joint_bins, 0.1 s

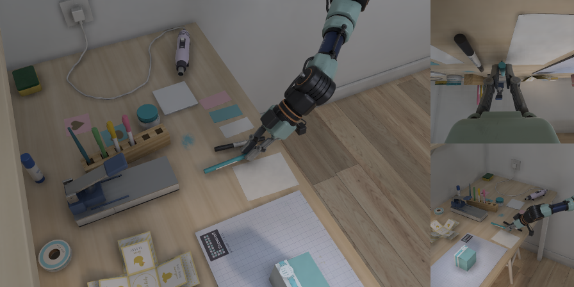R joints -16 -14 94 -36 -50 -123, 378 -3 32, 62 -30 -72, 43 90 0, 13. Torso joints 440. Base. Camera 879 314 816, -47 -40 -79, -65 76 0

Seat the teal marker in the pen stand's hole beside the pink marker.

128 126 141 132 119 120 0 128 128 128 128
